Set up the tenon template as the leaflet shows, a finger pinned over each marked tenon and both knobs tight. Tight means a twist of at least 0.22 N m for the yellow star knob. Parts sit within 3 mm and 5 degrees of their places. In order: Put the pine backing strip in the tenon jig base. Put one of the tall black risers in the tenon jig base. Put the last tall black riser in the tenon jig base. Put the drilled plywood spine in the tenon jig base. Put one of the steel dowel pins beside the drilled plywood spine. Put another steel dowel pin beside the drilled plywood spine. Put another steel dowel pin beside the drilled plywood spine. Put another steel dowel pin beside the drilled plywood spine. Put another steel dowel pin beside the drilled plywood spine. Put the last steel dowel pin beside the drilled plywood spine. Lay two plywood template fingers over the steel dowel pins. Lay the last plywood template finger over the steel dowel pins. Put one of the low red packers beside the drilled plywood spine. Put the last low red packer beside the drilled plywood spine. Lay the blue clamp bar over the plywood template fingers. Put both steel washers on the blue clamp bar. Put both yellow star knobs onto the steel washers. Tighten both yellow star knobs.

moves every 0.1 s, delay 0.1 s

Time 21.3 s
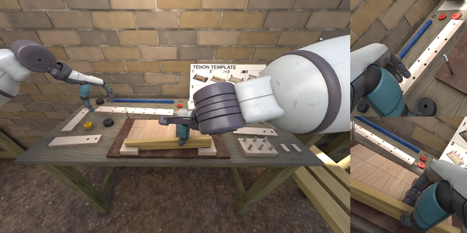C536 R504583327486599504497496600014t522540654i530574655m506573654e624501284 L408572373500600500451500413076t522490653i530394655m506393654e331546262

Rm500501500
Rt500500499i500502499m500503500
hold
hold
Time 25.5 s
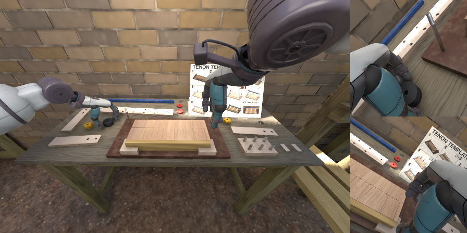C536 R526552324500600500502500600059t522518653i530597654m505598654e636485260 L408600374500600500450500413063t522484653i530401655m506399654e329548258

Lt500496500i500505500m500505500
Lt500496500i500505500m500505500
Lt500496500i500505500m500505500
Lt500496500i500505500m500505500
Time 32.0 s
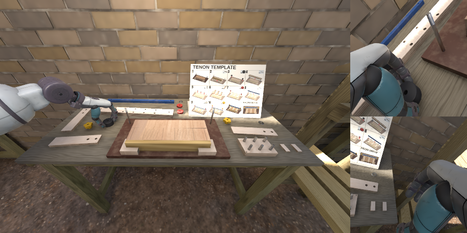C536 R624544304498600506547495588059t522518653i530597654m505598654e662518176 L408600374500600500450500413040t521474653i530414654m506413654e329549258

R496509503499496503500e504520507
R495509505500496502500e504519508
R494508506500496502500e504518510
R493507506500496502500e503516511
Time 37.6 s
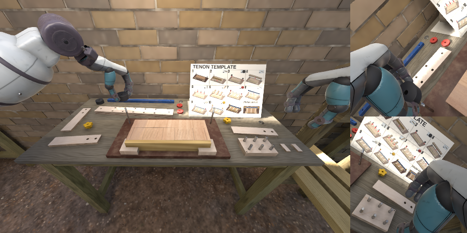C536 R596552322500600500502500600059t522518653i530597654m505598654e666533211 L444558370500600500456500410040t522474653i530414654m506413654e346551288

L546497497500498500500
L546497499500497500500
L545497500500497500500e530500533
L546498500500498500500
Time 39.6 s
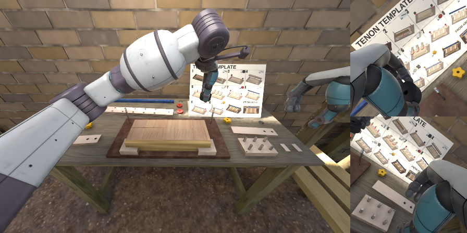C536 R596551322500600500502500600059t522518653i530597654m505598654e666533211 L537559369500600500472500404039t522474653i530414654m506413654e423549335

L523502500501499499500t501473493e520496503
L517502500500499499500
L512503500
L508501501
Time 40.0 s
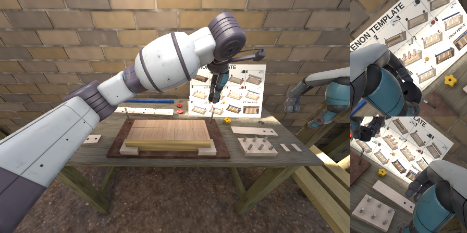C536 R596552322500600500502500600059t522518653i530597654m505598654e666533211 L545560369500600500473500404039t522474653i530414654m506413654e430549336

hold
L501500500
hold
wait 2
L501501500
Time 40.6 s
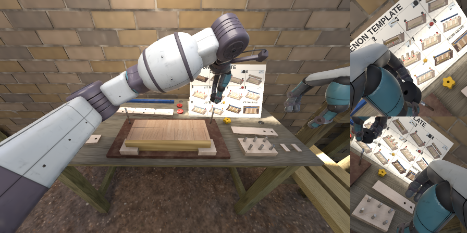C536 R596552322500600500502500600059t522518653i530597654m505598654e666533211 L546560369500600500473500404039t522474653i530414654m506413654e431549336

L501502499
L501504499
L500506499
L500506499
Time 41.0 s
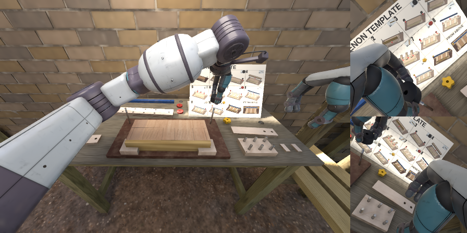C536 R596552322500600500502500600059t522518653i530597654m505598654e666533211 L546562369500600500473500404039t522474653i530414654m506413654e431550336

L500506499
L501505500
L501506500
L501506500
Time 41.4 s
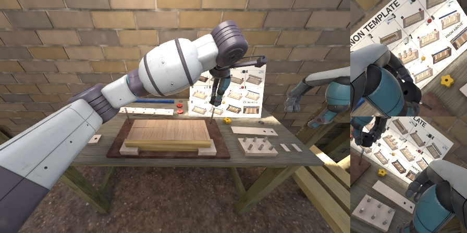C536 R596552322500600500502500600059t522518653i530597654m505598654e666533211 L546564369500600500473500404039t522474653i530414654m506413654e431551336

L500506499
L500506500
L500506500
L500506500
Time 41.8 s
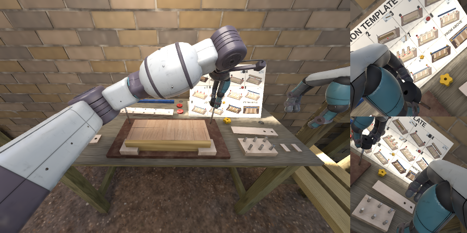C536 R596551322500600500502500600059t522518653i530597654m505598654e666533211 L546567369500600500473500404039t522474653i530414654m506413654e431553336

L500506500
L500506500
L500505500
L500505500
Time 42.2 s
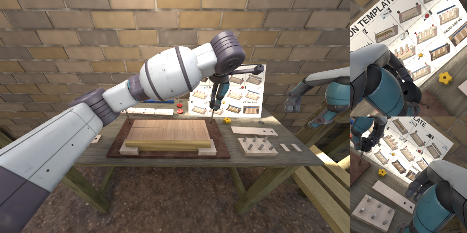C536 R596552322500600500502500600059t522518653i530597654m505598654e666533211 L546569368500600500473500404039t522474653i530414654m506413654e431555336

L500506500
L500506499
L500506499500499500500
L500506500e498499500
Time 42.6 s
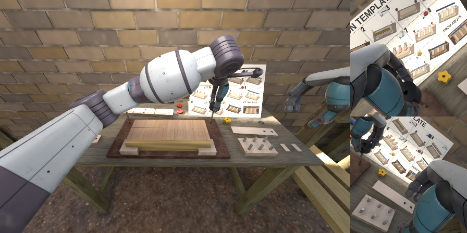C536 R596552322500600500502500600059t522518653i530597654m505598654e666533211 L546571368500600500474500404039t522474653i530414654m506413654e430556335

L500506500e498500500
L499505500
L499506500
L500506500
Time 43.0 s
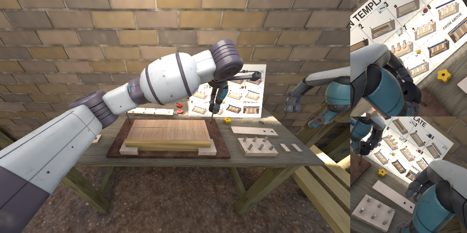C536 R596551322500600500502500600059t522518653i530597654m505598654e666533211 L546574368500600500474500403039t521473653i530414654m506413654e430557335

L500505500
L501503500
L500503500
hold
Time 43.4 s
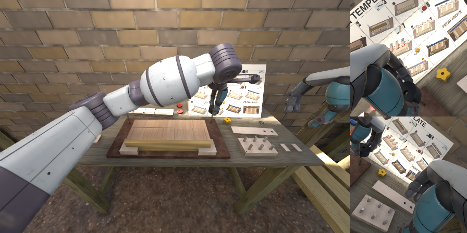C536 R596551322500600500502500600059t522518653i530597654m505598654e666533211 L546576368500600500474500403039t521473653i530414654m506413654e429558335

hold
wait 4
L500501501
L500502501
L500504500
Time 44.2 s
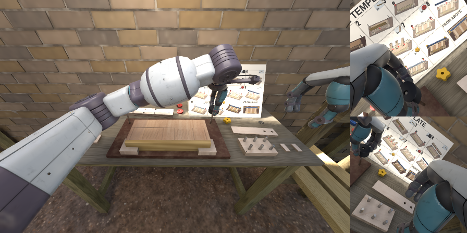C536 R596551322500600500502500600059t522518653i530597654m505598654e666533211 L546576368500600500474500403039t521473653i530414654m506413654e429558335

L500505500
L500506500
L500506500
L500506500
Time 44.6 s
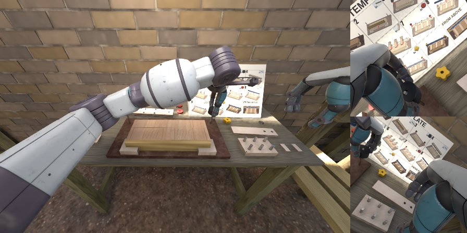C536 R596551322500600500502500600059t522518653i530597654m505598654e666533211 L546578369500600500474500403039t521474653i530414654m506413654e429559335

L500506500
L500506500
L500506500
L500506500
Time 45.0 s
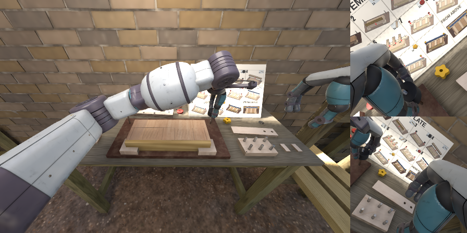C536 R596551322500600500502500600059t522518653i530597654m505598654e666533211 L546581369500600500474500403039t521474653i530414654m506413654e429561334

L500506500
L500506500
L500506500
L500506500
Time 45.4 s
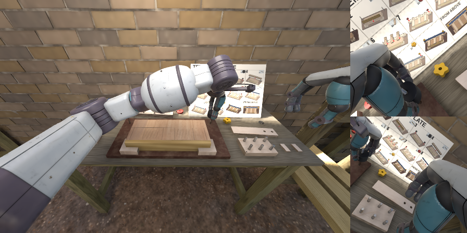C536 R596551322500600500502500600059t522518653i530597654m505598654e666533211 L546583369500600500474500403039t521474653i530414654m506413654e428563334

L500506500
L500506499e498500499
L500506499
L500505499
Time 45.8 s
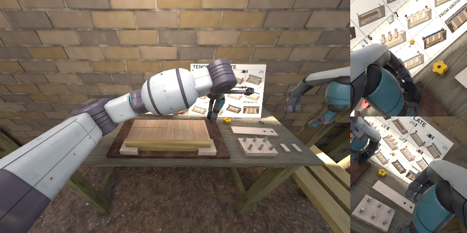C536 R596552322500600500502500600059t522518653i530597654m505598654e666533211 L546586368500600500474500403039t521474653i530414654m506413654e428563334

L500506500
L501506500
L500506500
L500506500
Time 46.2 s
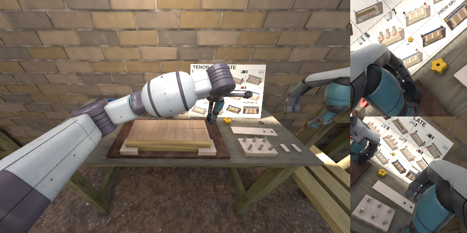C536 R596552322500600500502500600059t522518653i530597654m505598654e666533211 L546589368500600500474500403039t521473653i530414654m506413654e428565333

L500506500
L500506500
L500506500
L500506500
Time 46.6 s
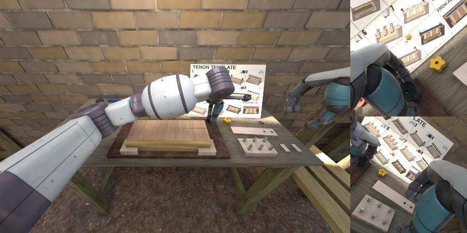C536 R596552322500600500502500600059t522518653i530597654m505598654e666533211 L546591369500600500474500403039t521473653i530414654m506413654e427567333

L500506500
L500505500
L500505500
L501505500
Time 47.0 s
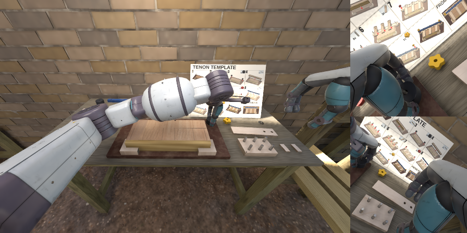C536 R596552322500600500502500600059t522518653i530597654m505598654e666533211 L546594369500600500474500403039t521473653i530414654m506413654e427568333

L501504500
L500502500
hold
hold
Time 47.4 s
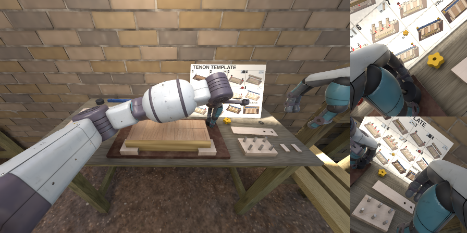C536 R596552322500600500502500600059t522518653i530597654m505598654e666533211 L546595369500600500474500403039t521473653i530414654m506413654e427569332

hold
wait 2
Lt501485497i499510498m500505499
Lt500499500i500501500m500501500
Lt500501500i500499500m500499500
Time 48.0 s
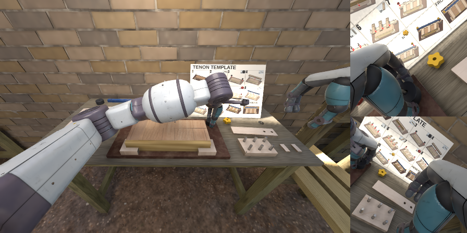C536 R596552322500600500502500600059t522518653i530597654m505598654e666533211 L546595369500600500474500403041t521474653i530414655m506413654e427569332

hold
Lt500500499i500499500m500499500
Li500499500m500499500
Lt500504500i500496500m500495500
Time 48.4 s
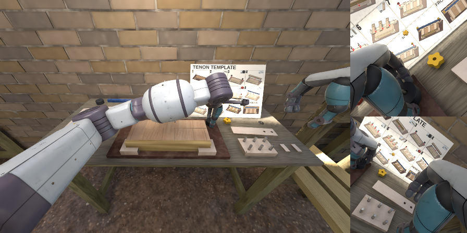C536 R596552322500600500502500600059t522518653i530597654m505598654e666533211 L546595369500600500474500403044t521476653i530412655m506411654e427569332

Lt500507501i500490500m500491500
Lt500508500i500489500m500491500
Lt500505500i500493500
Lt500502500
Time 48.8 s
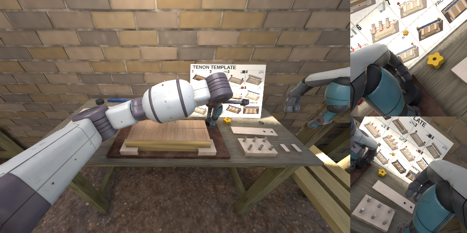C536 R596552322500600500502500600059t522518653i530597654m505598654e666533211 L546595369500600500474500403062t521484653i530401655m506401654e427569332

hold
Lt500499500
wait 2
L500497500
L500493500
L500485500e500489503
L499479500
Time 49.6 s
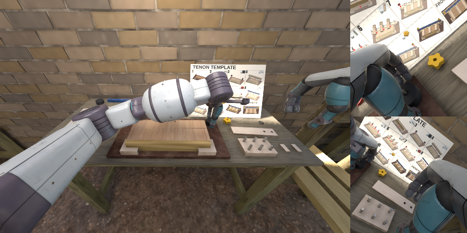C536 R596552322500600500502500600059t522518653i530597654m505598654e666533211 L546593369500600500474500403062t521483653i530401655m506401654e427567333

L499469500
L499462500
L501456501e507475506
L499454501e506472506
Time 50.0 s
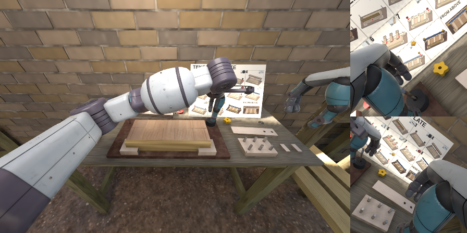C536 R596552322500600500502500600059t522518653i530597654m505598654e666533211 L546580369501600500474500403062t521483653i530401655m506401654e429559335

L491457503500499501500e499475504
L479463505500496501500e490480501
L465473508500494500500e478486498
L456481509500493500500e469491496
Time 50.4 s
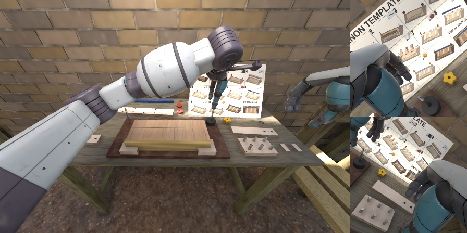C536 R596552322500600500502500600059t522518653i530597654m505598654e665533211 L540563370500600500477500403062t521483653i530401655m506401654e425550335

L452489510499492500500e466496494
R500500500 L453493510499492500500e462488493
L454496512500492501500e460482491
L454498512500491501500e462487490
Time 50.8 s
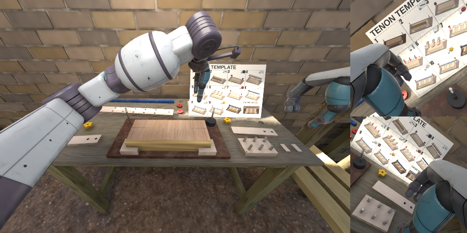C536 R596551322500600500502500600059t522518653i530597654m505598654e666533211 L521558374500600500488500401062t521483653i530401655m506401654e409545332

L453499511500491500500e466495488
L453502510499490500500e467501488
L452501511500490501500e468501487
L452502510500490501500e469502486
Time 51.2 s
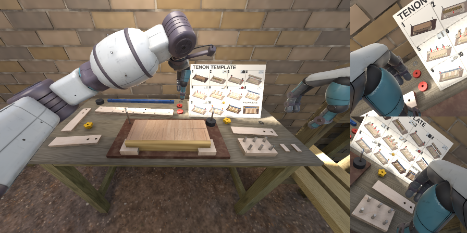C536 R596552322500600500502500600059t522518653i530597654m505598654e666533211 L502558379501600500502500400062t521483653i530401655m506401654e395545328

L452500511500491500500e469500485
L453501511500491500500e471500485
L452500511500490501500e472500485
L452499511500490501500e474499484
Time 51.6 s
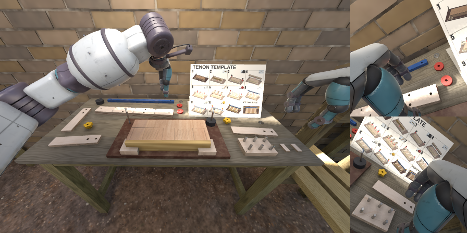C536 R596552322500600500502500600059t522518653i530597654m505598654e666533211 L482559384500600500515500401062t521483653i530401655m506401654e382545321

L453500512500490500500e475499484
L455500512500490500500e477498485
L455501512500490501500
L455500512500490501500
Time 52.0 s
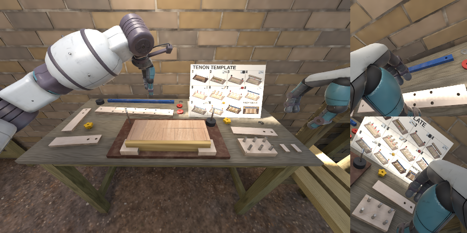C536 R596552322500600500502500600059t522518653i530597654m505598654e666533211 L463559389500600500529500404062t521483653i530401655m506401654e372545315

L454500513500490500500
L453500514500490500500e481498485
L452501515500490501500e482496486
L453501515500490501500e484497486
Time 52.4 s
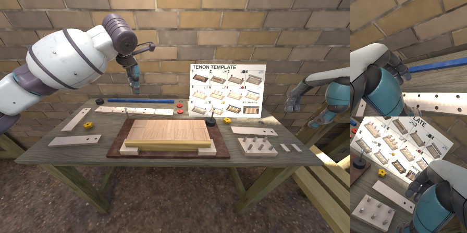C536 R596552322500600500502500600059t522518653i530597654m505598654e666533211 L443559394500600500543500410062t521483653i530401655m506401654e364545309

L454500516500490500500e487499488
L455499516501490500500e488498489
L454502516500490501500e489499490
L454502517500491501500e490498491
